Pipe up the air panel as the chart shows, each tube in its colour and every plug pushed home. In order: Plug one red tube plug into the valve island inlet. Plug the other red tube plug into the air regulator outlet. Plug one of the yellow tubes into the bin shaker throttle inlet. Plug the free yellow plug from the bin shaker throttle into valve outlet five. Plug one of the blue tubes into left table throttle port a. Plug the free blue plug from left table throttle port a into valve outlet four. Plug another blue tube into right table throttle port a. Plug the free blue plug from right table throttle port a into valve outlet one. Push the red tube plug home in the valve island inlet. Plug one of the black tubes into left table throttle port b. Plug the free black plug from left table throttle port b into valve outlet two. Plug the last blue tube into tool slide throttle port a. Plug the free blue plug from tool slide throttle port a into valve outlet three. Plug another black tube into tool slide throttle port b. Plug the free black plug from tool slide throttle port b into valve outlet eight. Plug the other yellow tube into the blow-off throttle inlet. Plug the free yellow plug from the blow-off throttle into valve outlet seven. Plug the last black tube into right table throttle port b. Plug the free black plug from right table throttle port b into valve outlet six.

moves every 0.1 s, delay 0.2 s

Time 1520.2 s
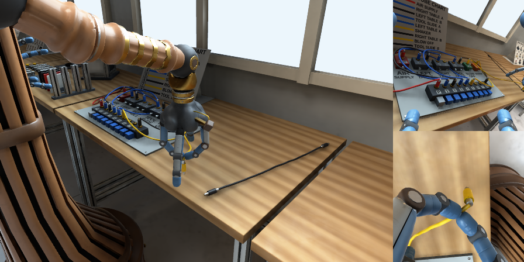C527 R495606425501600500401501513000t500492665i621500674m500510665r379500674e433495352 L337564543598498518504405468196t500610679i610500679m500391679r391500679e287495455

hold
hold
hold
hold
hold
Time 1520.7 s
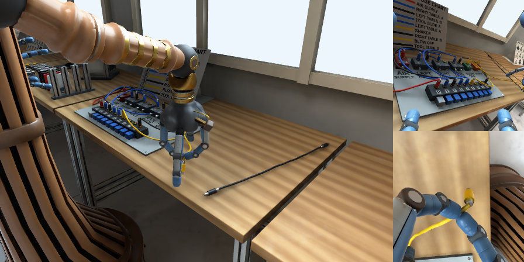C527 R495606425501600500401501513000t500492665i621500674m500510665r379500674e433495352 L337564543598498518504405468196t500610679i610500679m500391679r391500679e287495455

hold
hold
hold
hold
hold
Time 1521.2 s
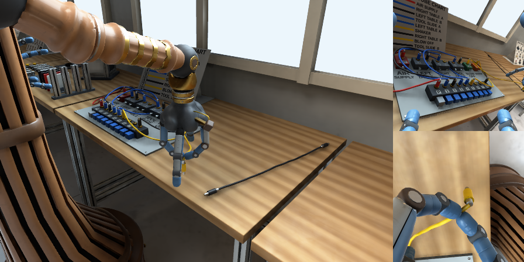C527 R495606425501600500401501513000t500492665i621500674m500510665r379500674e433495352 L337564543598498518504405468196t500610679i610500679m500391679r391500679e287495455

hold
hold
hold
hold
hold
